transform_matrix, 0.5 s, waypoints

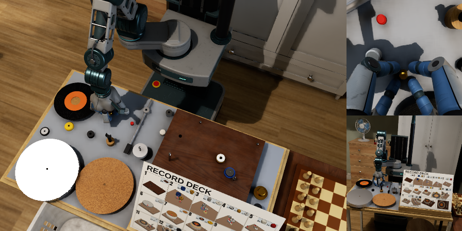R 414 -118 791, 0 0 -100, 41 -91 0, 28, tips 0 -23 158, 24 0 158, 0 24 157, -23 0 157. Base. Camera 907 369 2053, -41 -18 -89, -42 91 1
matrix: 0.913 0.408 -0.001 0.414 0.408 -0.913 -0.001 -0.118 -0.001 0.001 -1.000 0.791; gripper: 0.028; thumb: 0.000 -0.023 0.158; index: 0.024 0.000 0.158; middle: 0.000 0.024 0.157; ring: -0.023 0.000 0.157
base: 0.000 0.000 0.000

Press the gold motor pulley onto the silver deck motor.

matrix: 0.913 0.408 0.001 0.413 0.408 -0.913 -0.002 -0.117 0.000 0.002 -1.000 0.791; gripper: 0.011; thumb: 0.000 -0.018 0.158; index: 0.018 0.000 0.158; middle: 0.000 0.018 0.157; ring: -0.018 0.000 0.157
